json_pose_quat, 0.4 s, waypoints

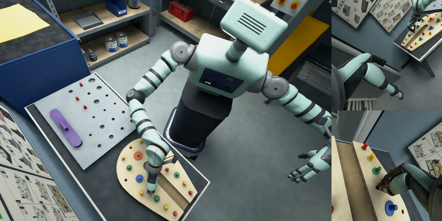R 663 -127 59, 4 1 -100, 99 15 4, 3, tips 13 31 104, 18 49 105, 4 43 105. L 459 306 322, 0 0 -100, -91 42 0, 81, tips 13 10 103, 18 -89 104, 3 -90 105. Base. Camera 743 -134 794, -54 -8 -84, -34 93 13
{"right": {"position": [0.663, -0.127, 0.059], "rotation": [0.010, 0.653, 0.757, 0.015], "gripper": 0.003, "thumb": [0.013, 0.031, 0.104], "index": [0.018, 0.049, 0.105], "middle": [0.004, 0.043, 0.105]}, "left": {"position": [0.459, 0.306, 0.322], "rotation": [0.001, 0.538, -0.843, 0.000], "gripper": 0.081, "thumb": [0.013, 0.010, 0.103], "index": [0.018, -0.089, 0.104], "middle": [0.003, -0.090, 0.105]}, "base": [0.000, 0.000, 0.000]}

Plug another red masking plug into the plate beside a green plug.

{"right": {"position": [0.663, -0.127, 0.047], "gripper": 0.000, "thumb": [0.013, 0.036, 0.102], "index": [0.018, 0.044, 0.103], "middle": [0.004, 0.042, 0.104]}, "left": {"position": [0.459, 0.307, 0.322], "rotation": [0.001, 0.541, -0.841, 0.002]}, "base": [0.000, 0.001, 0.000]}
